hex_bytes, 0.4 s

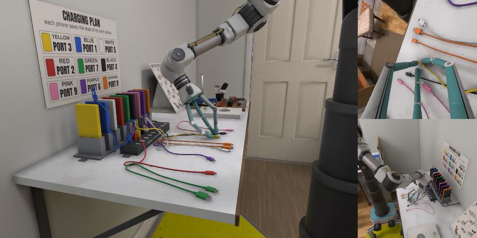R 126 264 816, 53 81 -26, -72 59 36, 16, tips 0 -4 199, 17 10 200, -17 10 200. Base. Camera 286, 0 25 97, 100 2 0

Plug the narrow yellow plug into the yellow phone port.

84180E823800800800E898007FF7F3800800800800800800800800800
